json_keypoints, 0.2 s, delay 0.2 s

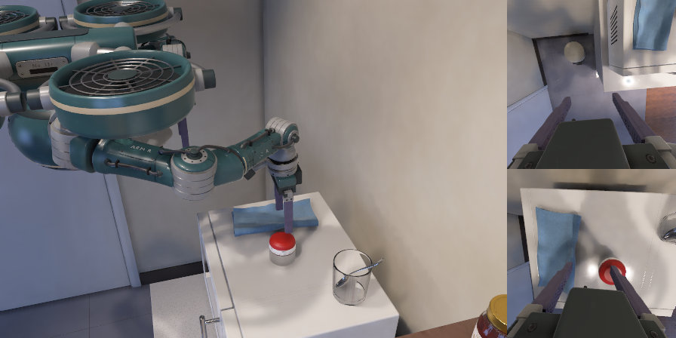R 432 -207 86, 4 4 -100, -4 -100 -4, 73. L 240 98 170, 0 0 -100, 0 -100 0, 80. Camera 171 -1022 761, 19 82 -53, 97 -25 -3
{"right": {"points": [426.9, -212.1, 205.7, 434.0, -161.0, 87.8, 430.2, -253.8, 84.0]}, "left": {"points": [240.2, 97.6, 289.7, 240.2, 47.5, 169.7, 240.1, 147.5, 169.6]}}

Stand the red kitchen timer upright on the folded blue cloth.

{"right": {"points": [415.1, -254.7, 214.0, 418.0, -204.5, 94.1, 412.8, -304.4, 93.9]}, "left": {"points": [239.9, 97.7, 289.6, 240.0, 47.7, 169.6, 239.9, 147.7, 169.6]}}
